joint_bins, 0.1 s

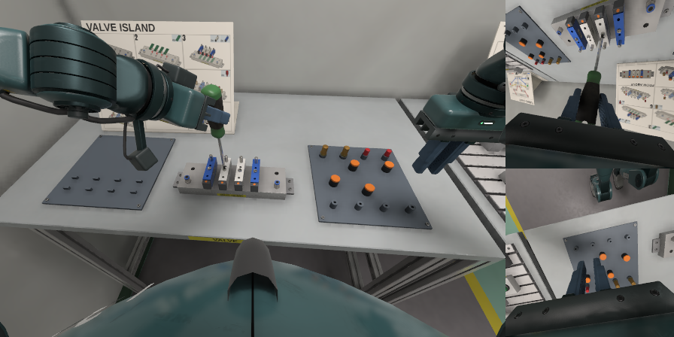R joints 110 72 -96 121 -78 98 -127, 363 -306 151, 0 1 -100, 6 100 1, 15. L joints 127 48 -116 134 -117 44 -111, 440 69 205, 62 -46 -64, 57 82 -3, 32. Torso joints 357. Base. Head 0 48. Camera 108 0 427, 67 0 -74, 0 -100 0

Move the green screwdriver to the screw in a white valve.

128 128 128 128 128 128 128 35 128 129 127 127 131 124 120 42 128 128 128 128 128 128
